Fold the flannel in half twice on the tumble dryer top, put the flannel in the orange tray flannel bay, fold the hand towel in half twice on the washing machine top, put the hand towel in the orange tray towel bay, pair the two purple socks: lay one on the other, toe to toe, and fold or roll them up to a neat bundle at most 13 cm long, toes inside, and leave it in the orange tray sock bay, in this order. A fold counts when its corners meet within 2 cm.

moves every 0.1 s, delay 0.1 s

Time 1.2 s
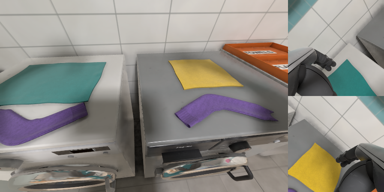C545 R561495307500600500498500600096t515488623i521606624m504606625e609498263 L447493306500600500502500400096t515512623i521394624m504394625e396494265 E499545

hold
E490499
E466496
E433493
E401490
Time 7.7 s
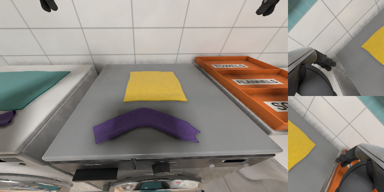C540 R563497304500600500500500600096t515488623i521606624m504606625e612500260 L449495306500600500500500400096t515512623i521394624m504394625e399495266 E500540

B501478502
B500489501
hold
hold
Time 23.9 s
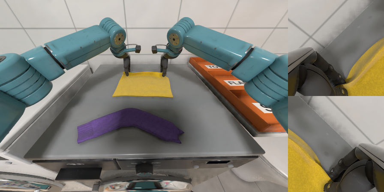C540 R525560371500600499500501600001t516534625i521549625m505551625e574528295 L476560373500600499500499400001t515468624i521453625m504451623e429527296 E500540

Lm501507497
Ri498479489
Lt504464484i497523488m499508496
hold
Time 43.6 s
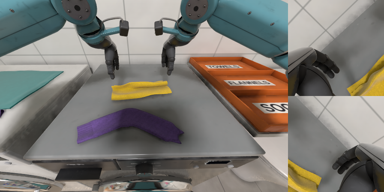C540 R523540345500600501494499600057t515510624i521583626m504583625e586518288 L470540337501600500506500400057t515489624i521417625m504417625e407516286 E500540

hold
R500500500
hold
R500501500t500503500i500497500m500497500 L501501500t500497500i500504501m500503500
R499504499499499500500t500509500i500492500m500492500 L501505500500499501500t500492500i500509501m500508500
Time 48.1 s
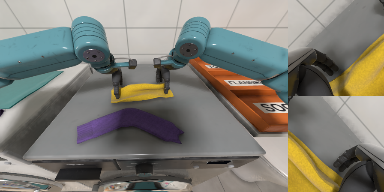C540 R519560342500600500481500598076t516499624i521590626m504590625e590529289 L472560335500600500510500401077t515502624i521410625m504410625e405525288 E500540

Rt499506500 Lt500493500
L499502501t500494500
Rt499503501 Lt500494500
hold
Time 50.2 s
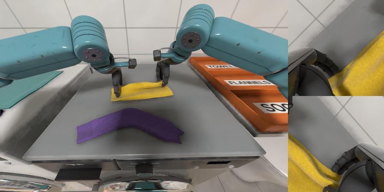C540 R518554340500600499481501598035t516527623i521575625m504580625e588526289 L471560335500600499510499401070t515495625i521410625m504410625e405525287 E500540

hold
Lt500500499
hold
hold
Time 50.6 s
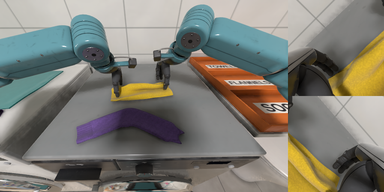C540 R519555341500600500481500598062t515508624i521585625m504585625e589526289 L472559335500600499510499401070t515495624i521410625m504410625e405524288 E500540

Lt500501500
R500500500t500505500i500497500m500497500
R500500499t501510500i500491500m500491500
R499500498t500513500i500488500m500488500 Lt500500501
R499499497t500512500i500488500m500488500
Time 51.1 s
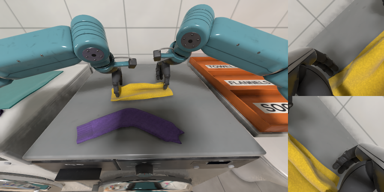C540 R519555341500600500481500598051t515514624i521580625m504580625e589526289 L472559335500600499510499401071t515496624i521410625m504410625e405524287 E500540

R498498496499500500500t500504500i500497500m500499500
R497498495t501514497i500491498m500496499 Lt500501500
R496499495t500501500i500498500m500497500 Lt500501500
R497500495499500500500t501506499i500494499m500496499
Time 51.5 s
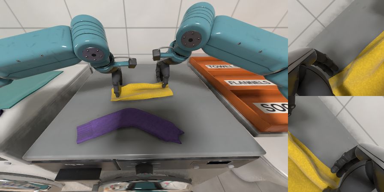C540 R518554339500600499481501598030t515526623i521569625m504573625e588526289 L471559335500600499510499401071t515496625i521410625m504410625e405524287 E500540

R497500495t501514496i500489497m500493498 Lt500501500
R497499495499501499500t500501500i500499500m500499500
R497500496498501499500t499494501i500505501m500501501
R498503498t499489503
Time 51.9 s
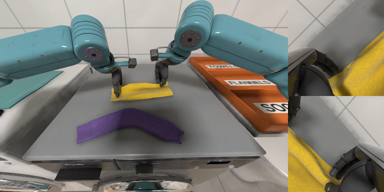C540 R516554337501600498481503598017t516533622i521563624m504568624e587525290 L472559335500600499510499401071t515496625i521410625m504410625e405524287 E500540

R499506500
R500507500
R500507500
R500506500 Lt500502500
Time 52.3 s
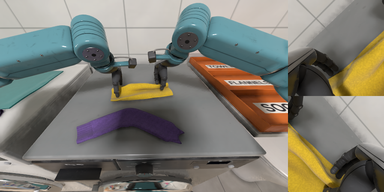C540 R516556336501600496482504598031t515524624i521570625m504570625e587527290 L472559335500600499510499401071t515496625i521410625m504410625e405524287 E500540

R500505501
R500504501
hold
R500502500
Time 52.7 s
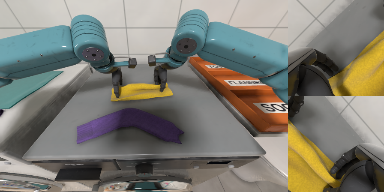C540 R516558336501600496482504598031t515524625i521570625m504570625e587527290 L472559335500600499510499401072t515497625i521410625m504410625e405524287 E500540

hold
Lt501500500
hold
Ri500500501m500501501
hold
R500502500
R500503500
hold
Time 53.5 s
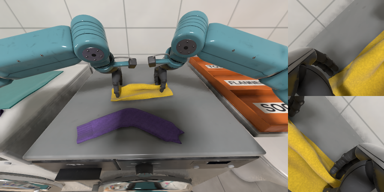C540 R516558336501600497482503598031t515524625i521569626m504570625e587528290 L472559335500600499510499401071t515496625i521410625m504410625e405524288 E500540

Lt500500499
R500503501
Ri500501500m499501501
hold
L500501501
R501503500i500501500m500502501 Lt501500501
hold
Rm500503501 Lt501499501
R500503501500500500500t500498500i500504499m500505500
R500503501501500500500t500492500i500511499m500512500
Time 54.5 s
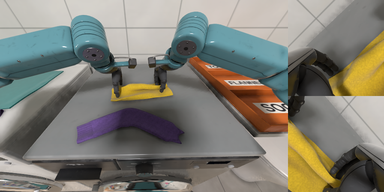C540 R516559337501600497481503598030t515524625i521569626m504569625e588528290 L471559335500600499510499401072t515497624i521410625m504410625e405525288 E500540

R500503502502500500500t500487500i501518499m500520500 Lt500499500
Rt500485500i501522499m500524499
R500503503501500501500i500518499m501520499
Ri500512499m500514499
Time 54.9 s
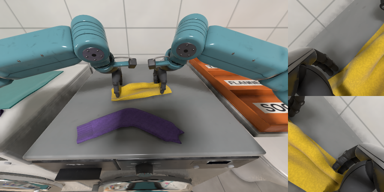C540 R516559337501600500481500598063t515511625i522589624m504589624e588528290 L472559335500600499510499401071t515496624i521410625m504410625e405525288 E500540

R501503503i500505500m500507500 Lt500499500
Ri500499501m500502501
Ri500492502m500498501
R500502501i500490501m500496501
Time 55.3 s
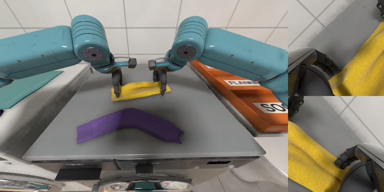C540 R516560338500600500481500598074t515507625i521596624m504597624e588529290 L472559335500600499510499401071t515496624i521410625m504410625e405524288 E500540

Ri500491501m500494501
Ri500493500m499494501
Ri500494500m499494501
Rm499494501
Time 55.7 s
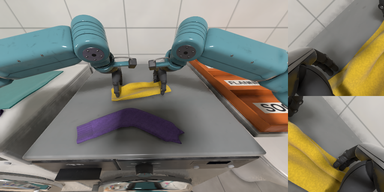C540 R516560338500600501481499598067t515507625i521587625m504591625e588529290 L472559335500600499510499401071t515496624i521410625m504410625e405525288 E500540

hold
Rm500496500
Rm500497500
R500500500500500500500t500502500i500495500m500496500
R500499500t500508500i500491500m500491500
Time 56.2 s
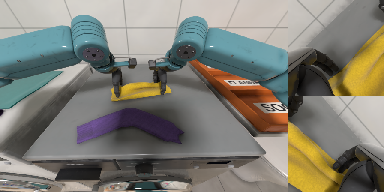C540 R516559338500600501481499598063t515507625i521583625m504586625e588529290 L472559335500600499510499401071t515496624i521410625m504410625e405525288 E500540

R500497499499499500500t500511500i500488500m500488500
R500494499498498499500t500511500i500495500m500488500
R500491500499497500500t500510500i500495500m500495500
R500489502501497500500t500503500m500496500
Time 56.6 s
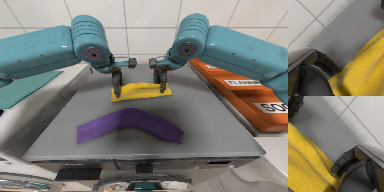C540 R516558338500600500479500598041t515518625i521573625m504574625e588528290 L472559335500600499510499401071t515496624i521410625m504410625e405524288 E500540

R500491504503497500500t500503500
R499495506503497501500t501506498i500496499m500496499
R499499507502497501500t501518495i500489497m500493498
R500502505502498501500t500504500i500498500m500499500 Lt499499500
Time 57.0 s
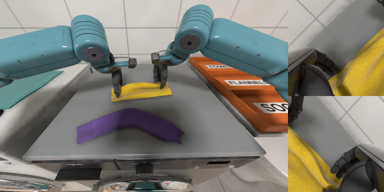C540 R516554340499600503475497597031t515524624i521569625m504570625e588527290 L472559335500600499510499401071t515496624i521410625m504410625e405525288 E500540

R499504504t499496501i500504501m500502501
Ri500507502
hold
R500500500
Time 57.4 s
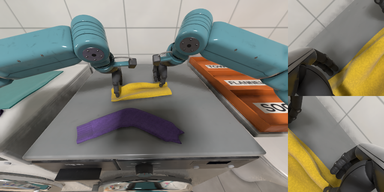C540 R515555341499600505474495596031t515524624i521571625m504571625e589528290 L472559335500600499510499401071t515496624i521410625m504410625e405524287 E500540

hold
hold
R501503500500499500500
R501505500
R501506500 Lt500499500
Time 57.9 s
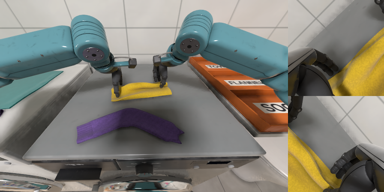C540 R516557341499600505473495596033t514523624i521571625m504571625e589529290 L472559335500600499510499401071t515496624i521410625m504410625e405525288 E500540

R500506500
hold
R500502500
hold
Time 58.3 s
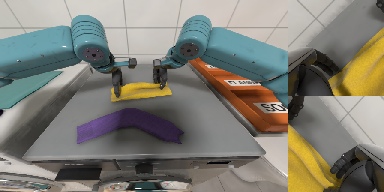C540 R516558341499600505473495596033t515523624i521571625m504571625e589530290 L472559335500600499510499401071t515496624i521410625m504410625e405525288 E500540

Rt501500501
hold
R500502500
R500503500t501500500
R500504500
R500505500 Lt500498501
hold
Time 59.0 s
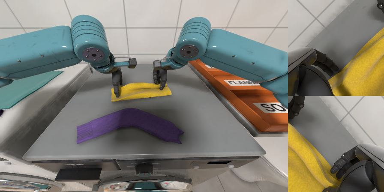C540 R516559341499600505473495596033t515523625i521571625m504571625e590531290 L472559335500600499510499401071t515496624i521410625m504410625e405525288 E500540

R500504501t501499500
Lt500499500
hold
Rt501499500
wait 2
R500501499505500501500
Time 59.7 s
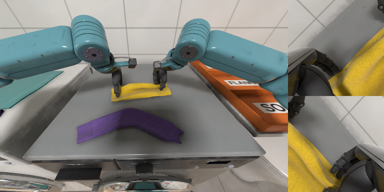C540 R516559341499600504473495596033t515523624i521571625m504571625e590531290 L472559335500600499510499401071t515496625i521410625m504410625e405525288 E500540

R501502498508500502500 Lt500499499
R501503498506500502500
hold
R499503500501500500500
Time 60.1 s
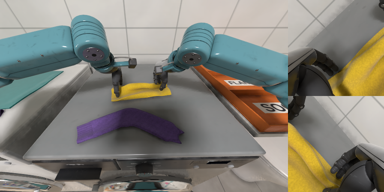C540 R516559341497599512473487595032t515523624i521571625m504571625e592532289 L472559335500600499510499401071t515496624i521410625m504410625e405525288 E500540

Rt501498501
R500504501 Lt500500501
Rt501500501i500497500m500497500
R501504499t500504500i500495500m500495500
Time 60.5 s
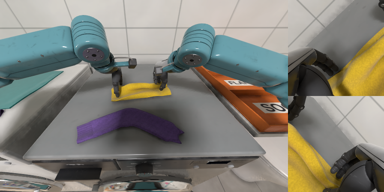C540 R516559341497599513473487595032t515523624i521571625m504571625e592532289 L472559335500600499510499401071t515496624i521410625m504410625e405525288 E500540

R501504498t500505500i500495500m500495500
R501505498t500503500i500498500m500499500
R500504498t501513497i500492498m500496499
R500504499t502521493i499486495m500493497
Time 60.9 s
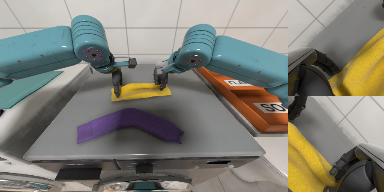C540 R516559340497599513473487595022t515529624i521565625m504567625e593532288 L472559335500600499510499401071t515496625i521410625m504410625e405525288 E500540

Rt502520494i499487496m500492497
Rt501510497i500493498m500495498
Rt500503500i500497500m500497500
Rt500500501i500498500
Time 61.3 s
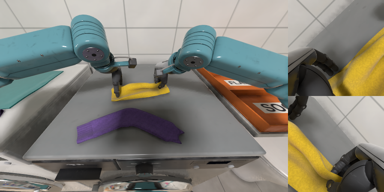C540 R516559339497599513473487595007t517539622i521559624m504562624e593532288 L472559335500600499510499401071t515496625i521410625m504410625e405525288 E500540

R500503501498500499500t499497501i500500501m500499500
R500504502495500498500t499497501 Lt500500499
R500505503493500498500t499497501m500499500
R500505503492500498500t499497501i500502500
R500505502493500498500t499497501i500503501 Lt500501500
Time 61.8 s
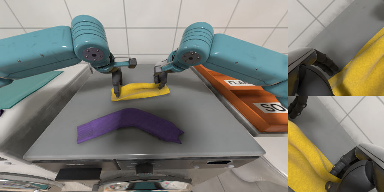C540 R516560340498600506472494596009t516535623i521558624m504562624e590531290 L472559335500600499510499401071t515496624i521410625m504410625e405525288 E500540

Rt499497501
Rm500501501
R501504500
hold
hold
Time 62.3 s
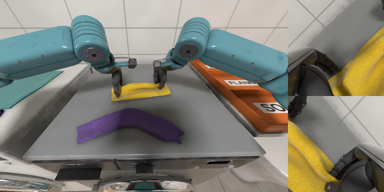C540 R516559340499600502472498596011t516534624i521559624m504561625e589531290 L472559335500600499510499401071t515496624i521410625m504410625e405525288 E500540

hold
Rt499497501
Lt499500501
hold
Rm500500501
R500505501t499496501i500505501m500502501
R499505504500500500500t499489501i501512501m500509501
R499505505t499482501i500519501m500516501
R499504506t499481500i500519500m500519500
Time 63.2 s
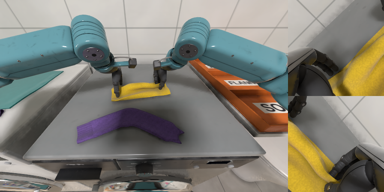C540 R516560341499600502472497596020t516530624i521565625m504566625e589531290 L472559335500600499510499401071t515496625i521410625m504410625e405525288 E500540

R499504506t499481500i500515500
R499504505t500483500i500506500 Lt500500499
R499504504t500486500
Rt500488500
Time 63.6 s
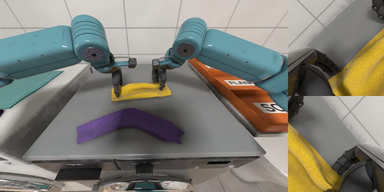C540 R515560343499600502472498596053t515514624i521582625m504581625e587531291 L472559335500600499510499401071t515496625i521410625m504410625e405525288 E500540

hold
Rt500494500
Rt500496500
Rt500497500
Rt500498500
Rt500499500
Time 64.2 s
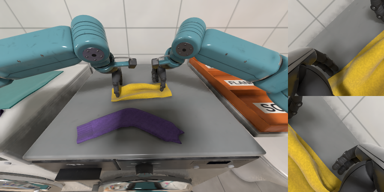C540 R515560343499600502472498596058t515508624i521581625m504582625e587531291 L472559335500600499510499401071t515496624i521410625m504410625e405525288 E500540

Rt500500501
R500502500t500505501i500495500m500495500 L500499500t500493500i500506500m500506500
R500499500t500506500 L500495500t500487500i500511500m500511500
R501494500500500499500t500505500 L500490500i500512500m500512500
R501487500499501499500t500505500i500498500m500498500 L501485500t500493500i500504500m500502500
R502483498t500505500 L504482500501502500500t501482498i500511499m500505499
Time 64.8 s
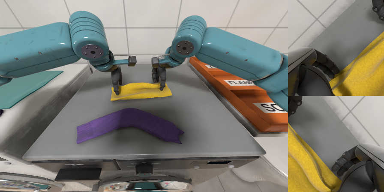C540 R515558343500600501472499596049t515513624i521577625m504577625e586529291 L471557335500600499510499401049t515485624i521421625m504421625e406523287 E500540

R505483495500499500500t500503500i500497500 L507483501501505500500t502470493i500519497m500510498
R509486494500498500500t501509499i500493499m500496500 L511487502500506500500t500501500i500502500m500504500
R512489493500498500500t500501500i500499500m501500500 L515490503500506500500t499511502
R512492493500498500500i500502500 L515493503500504500500
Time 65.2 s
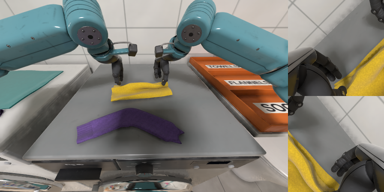C540 R518551341500600500471500596039t516519624i521572625m504575625e589527289 L475550335500600500504500400026t516469622i521431625m504426624e409520288 E500540

R509495495m500502500 L512496502500503500500
R505498497 L507498501
R502499499i500501500
hold
